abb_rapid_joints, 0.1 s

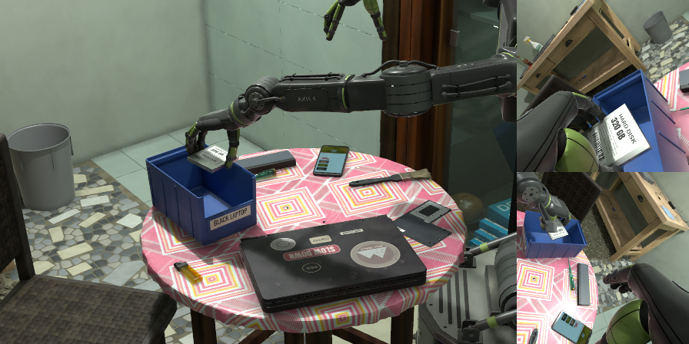R joints 115 7 -78 97 -100 102 -92, 422 63 374, 0 0 -100, 100 0 0, 96, tips 15 -12 123, 21 106 124, 4 106 125, -13 107 122, -28 104 102. L joints 95 36 -108 58 102 -31 -8, 717 261 164, 23 2 -97, -88 43 -20, 64, tips 15 -8 124, 21 -87 125, 4 -88 125, -13 -88 122, -28 -84 109. Torso joints 228. Camera 300 1889 1024, 17 -86 -48, -98 -17 -5
T_ROB_R: MoveAbsJ [115.3,7.2,-77.7,97.3,-100.4,102.0,-92.3], vmax, fine, tool0;
T_ROB_R: g_MoveTo 96.0;
T_ROB_R: Set_thumb [14.9,-11.9,123.1];
T_ROB_R: Set_index [21.1,105.6,124.2];
T_ROB_R: Set_middle [3.9,106.2,125.3];
T_ROB_R: Set_ring [-12.6,106.7,121.6];
T_ROB_R: Set_little [-28.2,104.3,102.2];
T_ROB_L: MoveAbsJ [95.4,36.4,-108.5,57.6,101.6,-30.7,-8.3], vmax, fine, tool0;
T_ROB_L: g_MoveTo 64.3;
T_ROB_L: Set_thumb [15.0,-8.1,124.5];
T_ROB_L: Set_index [21.2,-87.2,125.5];
T_ROB_L: Set_middle [4.1,-87.6,125.3];
T_ROB_L: Set_ring [-12.7,-87.6,121.8];
T_ROB_L: Set_little [-27.5,-83.8,109.4];
Set_torso [228.1];

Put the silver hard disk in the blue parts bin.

T_ROB_R: MoveAbsJ [115.3,7.3,-77.7,97.4,-100.4,102.0,-92.2], vmax, fine, tool0;
T_ROB_L: MoveAbsJ [92.8,34.5,-105.1,51.5,104.1,-30.6,-14.2], vmax, fine, tool0;
T_ROB_L: g_MoveTo 49.5;
T_ROB_L: Set_thumb [16.0,-36.1,120.4];
T_ROB_L: Set_index [20.2,-71.2,124.5];
T_ROB_L: Set_middle [4.2,-79.8,124.5];
T_ROB_L: Set_ring [-12.6,-83.7,121.7];
